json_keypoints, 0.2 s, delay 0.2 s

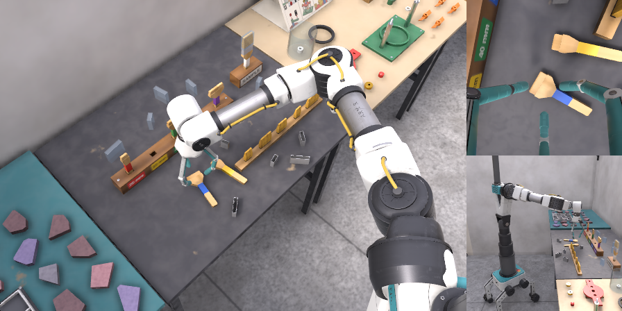R 483 -484 52, 0 0 -100, -64 77 0, 56, tips 0 -35 200, 29 17 199, -30 17 200. Base. Camera 307 160 1188, 5 -53 -84, -100 -10 0
{"arm": {"points": [483.9, -484.2, 171.6, 507.7, -513.6, 51.6, 459.0, -455.4, 51.6], "thumb": [0.0, -34.8, 199.8], "index": [29.5, 17.0, 199.5], "middle": [-29.6, 17.1, 199.9]}, "base": [0.0, 0.0, 0.000]}

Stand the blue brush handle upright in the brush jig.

{"arm": {"points": [481.3, -487.0, 145.0, 502.2, -512.2, 25.1, 461.0, -462.0, 24.9], "thumb": [0.0, -32.3, 199.6], "index": [27.0, 15.7, 199.3], "middle": [-26.1, 14.8, 199.8]}, "base": [-0.3, -0.1, 0.000]}
